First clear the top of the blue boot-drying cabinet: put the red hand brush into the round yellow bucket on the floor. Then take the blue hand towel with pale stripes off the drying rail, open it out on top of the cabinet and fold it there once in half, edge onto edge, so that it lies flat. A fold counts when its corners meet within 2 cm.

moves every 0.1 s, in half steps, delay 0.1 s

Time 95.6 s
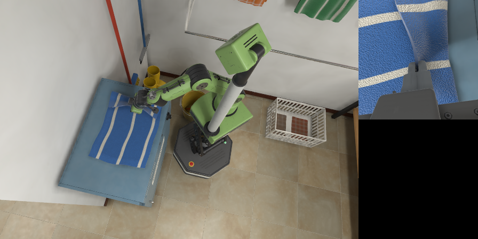C568 R451780372467591527520478596003e527700369

R483492412
R482492409
R480492408495498502500
R481492407487498504500
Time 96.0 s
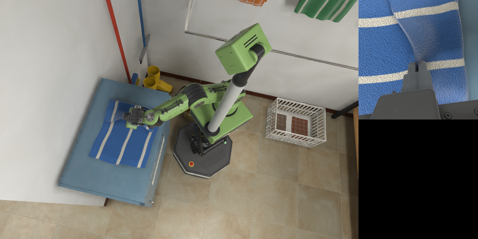C568 R447779356468590530519475595003e525708358

R483490412477500506500
R483490415469500507500
R482488417464500508500
R482490421462500507500
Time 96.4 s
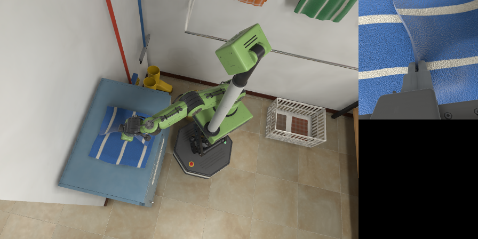C568 R443777335464593511520496598003e522716353

R487490435465500507500
R491490452474500507500
R496492473484498505500
hold
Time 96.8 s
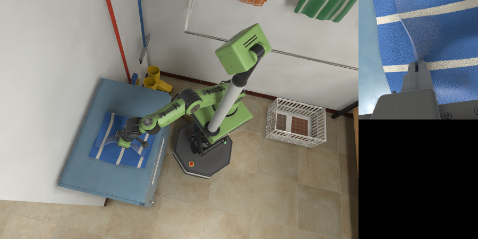C568 R440776324460592494520515597003e520716356

hold
hold
hold
hold
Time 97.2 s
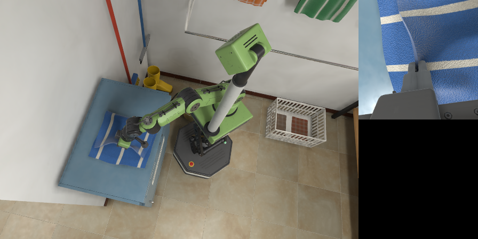C568 R440776324460591493519516597003e520716357

hold
hold
hold
R499500484491500500500
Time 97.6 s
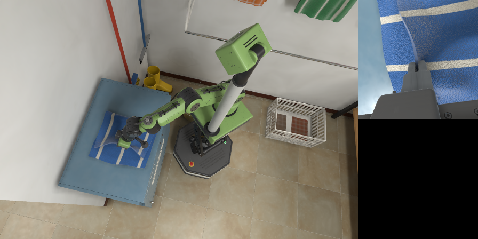C568 R440776324460591493519515597003e520716357

R495502466482500500500
R492504455477500501500
R491504452474498502500
R493512456477498501500
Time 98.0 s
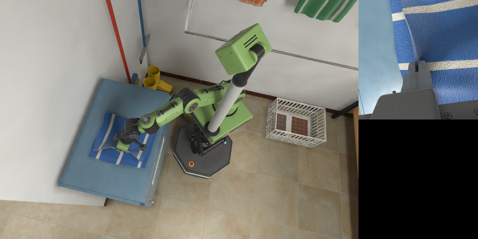C568 R438777317460590483519527594003e518718358

R494520468482498500500
R498530478488498498500
R498534486492498498500
R501536489495498497500
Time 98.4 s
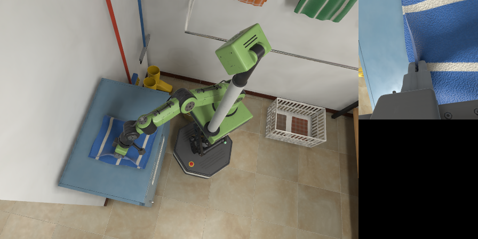C568 R437783310461588472518537591003e515723359

R500530491
R503518495496500498500
R504504497497500501500
hold
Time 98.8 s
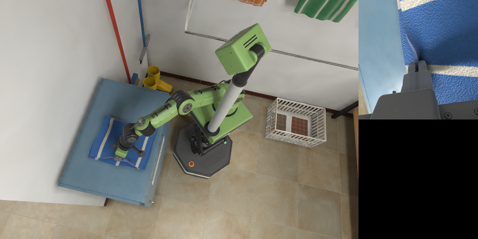C568 R436787309462587470518539590003e513725359

hold
hold
R504496502501500498523
R504490500
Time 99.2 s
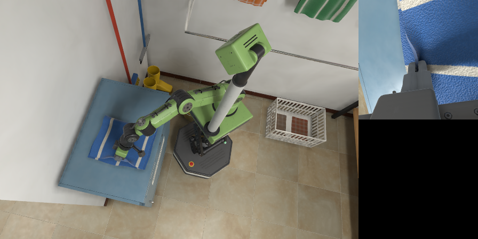C568 R436787309462587470518539590003e513725359

R506474489
R509454482500500500531
R528438490502498496500
R546428506504498493532
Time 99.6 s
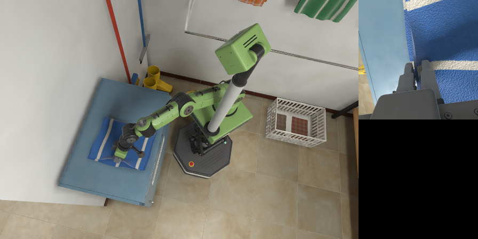C568 R437781306463588470518538591021e515726357

R562422523503498490500
R571422532504498488514
R575422534506498485500
R575422534507498486511
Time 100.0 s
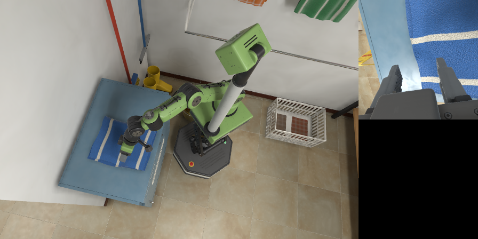C568 R451764311471592473520534592056e523709362

R574422531507498486500
R576420532506496485511
R576422532506496485500
R575422534507498486510
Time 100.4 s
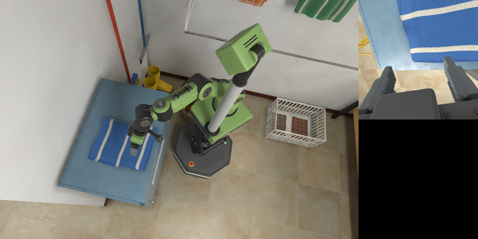C568 R464750317480595475520529594078e529700364

R573422533507498486500
R572424531505496487506
R560438527504496488500
R545452521505498491500
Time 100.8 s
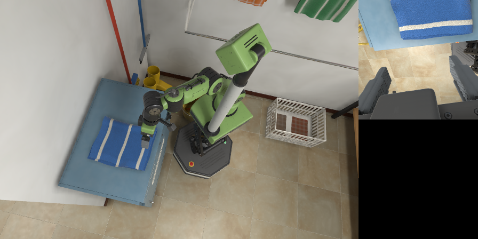C568 R480733324489597479521523595094e540691367

R526474511
hold
hold
hold
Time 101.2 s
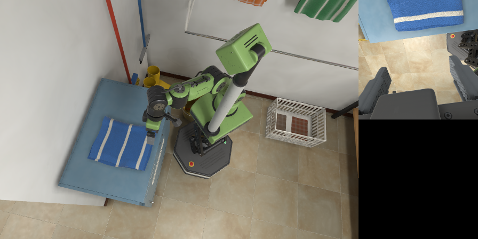C568 R483730325492598481521521596094e541691367

hold
hold
hold
hold
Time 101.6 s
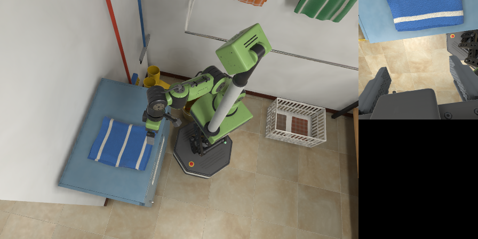C568 R483730325492598481521521596094e541691367

hold
hold
hold
hold
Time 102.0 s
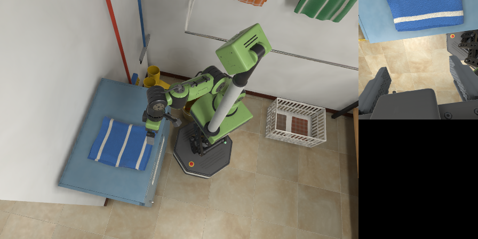C568 R483730325492598481521521596094e541691367

hold
hold
hold
hold
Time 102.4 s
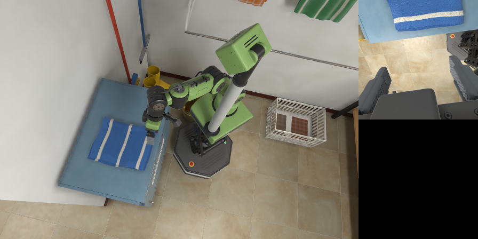C568 R483730325492598481521521596094e541691367

done
